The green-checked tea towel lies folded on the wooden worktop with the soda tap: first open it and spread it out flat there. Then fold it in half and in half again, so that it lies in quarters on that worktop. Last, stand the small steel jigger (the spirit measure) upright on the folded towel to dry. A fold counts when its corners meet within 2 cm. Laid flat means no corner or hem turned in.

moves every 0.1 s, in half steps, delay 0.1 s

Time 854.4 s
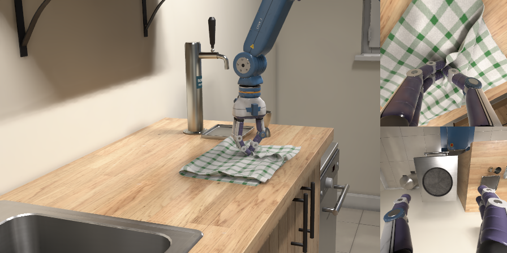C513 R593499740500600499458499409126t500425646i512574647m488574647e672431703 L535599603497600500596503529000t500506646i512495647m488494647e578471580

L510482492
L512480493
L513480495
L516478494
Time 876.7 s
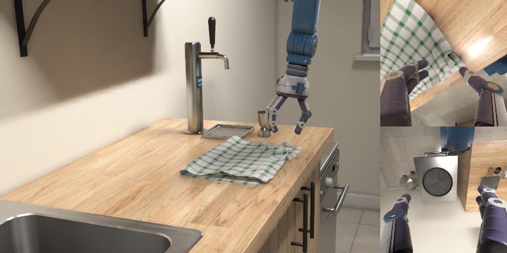C513 R593499740500600499458499409126t500425646i512574647m488574647e672431703 L562587610481598494594520528060t500539646i512462647m488462647e592452592

hold
hold
L510506492501498496500
L508508491503498492500
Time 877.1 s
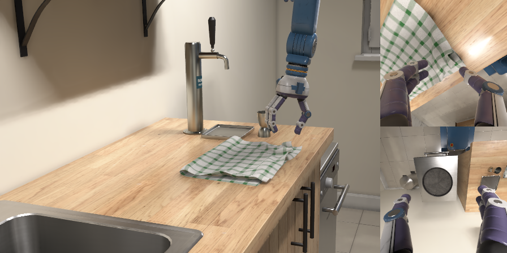C513 R593499740500600499458499409126t500425646i512574647m488574647e672431703 L562587610481598494594520529060t500539646i512462647m488462647e592452592

L504508491503498488500
L502508489506496484500
L501508488506496484500
L502506489506498484500
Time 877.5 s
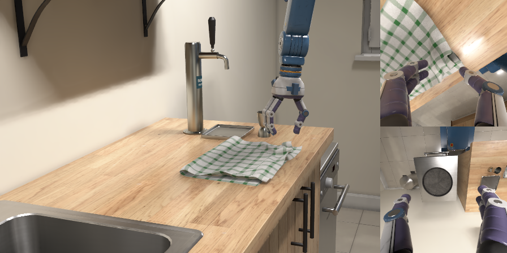C513 R593499740500600499458499409126t500425646i512574647m488574647e672431703 L561588610491600497594510531060t500539646i512462647m488462647e590453587

L504504491505498486500
L504502491502498489500
L504502491502498494500
L507500490
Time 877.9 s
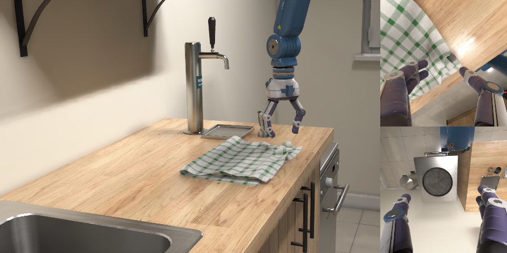C513 R593499740500600499458499409126t500425646i512574647m488574647e672431703 L560589611500600500595500533060t500539646i512462647m488462647e588456584

hold
hold
L501500484t500488500i500512500m500512500
L493504481500500500500
L487506479t500488500i500512500m500512500
